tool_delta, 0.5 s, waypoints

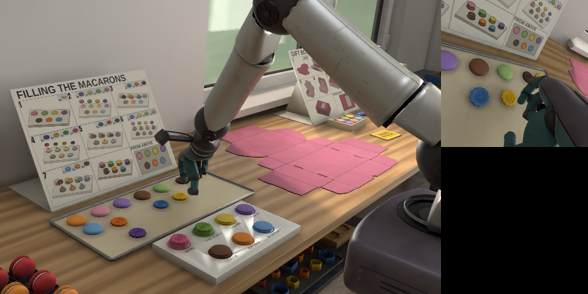R -42 545 1169, 0 100 0, -31 0 95, 29, tips 16 16 107, 16 78 108, 7 44 74, -10 40 66, -21 39 59. Camera 599, 2 34 94, 100 -7 0

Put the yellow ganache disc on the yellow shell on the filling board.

R500560536499500500500t500500500i500500500m500500499r500500500l500501500
